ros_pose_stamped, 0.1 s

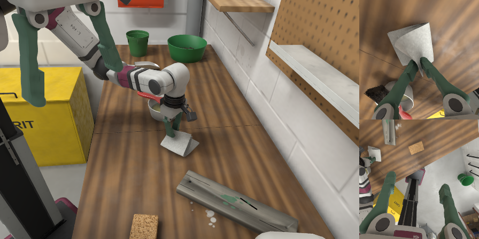R 525 41 440, 0 0 -100, 0 -100 0, 100. L 421 391 54, 0 0 -100, 3 -100 0, 7. Camera 788 -106 594, -44 65 -62, 80 60 5
right_pose: {position: {x: 0.5254, y: 0.0409, z: 0.4400}, orientation: {x: 1.000, y: 0.000, z: 0.000, w: 0.000}}
right_gripper: {position: 0.1000}
left_pose: {position: {x: 0.4215, y: 0.3907, z: 0.0542}, orientation: {x: -1.000, y: -0.016, z: 0.001, w: 0.001}}
left_gripper: {position: 0.0069}

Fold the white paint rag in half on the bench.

right_pose: {position: {x: 0.5260, y: 0.0413, z: 0.4397}, orientation: {x: 1.000, y: 0.000, z: 0.000, w: 0.000}}
left_pose: {position: {x: 0.4234, y: 0.3638, z: 0.0572}, orientation: {x: -1.000, y: -0.015, z: 0.002, w: 0.000}}
left_gripper: {position: 0.0042}
